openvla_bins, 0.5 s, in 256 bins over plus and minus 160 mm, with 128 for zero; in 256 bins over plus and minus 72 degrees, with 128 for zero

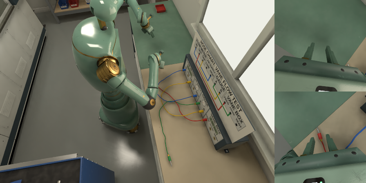R 166 -196 1215, 25 7 97, 93 26 -26, 38. L 120 -482 1299, 42 28 86, 54 68 -49, 38. Base. Camera 1813, -8 -54 -84

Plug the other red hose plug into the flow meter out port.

128 130 139 128 127 127 89 128 128 128 128 128 128 89 128 128 128
